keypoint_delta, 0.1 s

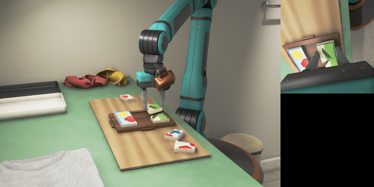R 43 403 1121, 1 100 0, 96 -1 28, 52. Camera 459, 0 31 95, 100 1 0

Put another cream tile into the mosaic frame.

R499506500506501501494501498
